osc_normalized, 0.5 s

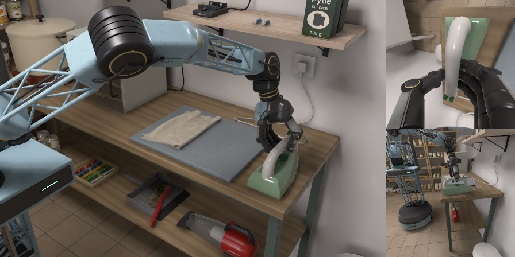R 614 708 989, 31 14 -94, -95 0 -32, 21, tips 0 -21 175, 30 20 178, 0 23 178, -30 25 178. Camera 965 -274 1631, -51 70 -50, 81 59 0

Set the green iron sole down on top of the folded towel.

[-0.080, -0.001, 0.434, 0.000, 0.000, 0.000, 0.92, 0.000, 0.000, 0.000, 0.000, 0.000, 0.000, 0.000, 0.000, 0.000, 0.000, 0.000, 0.000]
